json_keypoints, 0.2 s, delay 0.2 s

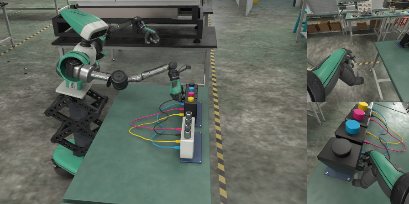R 749 -218 857, 38 14 -91, -11 -98 -19, 19, tips 16 24 107, 17 71 108, 6 44 70, -10 41 62, -22 39 56. L 494 294 1043, 12 -54 -84, -98 -21 0, 18, tips 17 -24 107, 17 -70 108, 6 -43 74, -10 -40 66, -21 -39 60. Base. Camera 799 -1887 1754, -12 87 -48, 99 13 -3
{"right": {"points": [703.1, -234.1, 966.4, 751.3, -199.0, 860.4, 746.9, -236.8, 853.0], "thumb": [16.0, 23.8, 106.5], "index": [16.9, 71.0, 107.8], "middle": [6.3, 44.0, 70.1], "ring": [-9.9, 40.6, 62.5], "little": [-21.5, 39.3, 55.9]}, "left": {"points": [480.1, 357.9, 1143.4, 475.4, 289.6, 1043.0, 512.8, 297.6, 1043.1], "thumb": [17.2, -23.6, 106.6], "index": [16.8, -70.5, 107.7], "middle": [6.0, -43.3, 74.2], "ring": [-9.6, -40.0, 66.2], "little": [-21.1, -38.9, 59.8]}, "base": [0.0, 0.0, 0.000]}

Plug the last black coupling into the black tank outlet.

{"right": {"points": [701.6, -235.0, 969.0, 749.7, -200.2, 863.0, 745.5, -237.3, 855.7], "thumb": [16.0, 23.5, 106.7], "index": [16.8, 70.8, 107.9], "middle": [6.3, 43.0, 74.1], "ring": [-9.9, 40.6, 64.5], "little": [-21.5, 39.1, 58.9]}, "left": {"points": [480.1, 357.8, 1143.5, 475.2, 289.5, 1043.1, 513.0, 297.5, 1043.2], "thumb": [16.8, -22.8, 106.6], "index": [16.4, -70.8, 107.4], "middle": [6.0, -43.3, 73.7], "ring": [-9.7, -40.0, 65.9], "little": [-20.9, -38.8, 59.8]}, "base": [-0.1, 0.1, 0.000]}
